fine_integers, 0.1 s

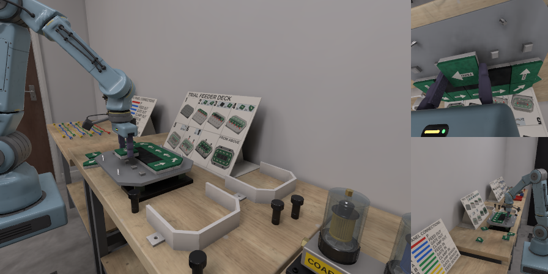R 350 -190 102, 1 2 -100, 2 100 2, 54. Base. Camera 115 -850 315, 64 72 -26, 75 -66 2
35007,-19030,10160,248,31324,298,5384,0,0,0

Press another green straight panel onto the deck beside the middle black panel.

34907,-18966,9525,258,31408,156,4475,0,0,0
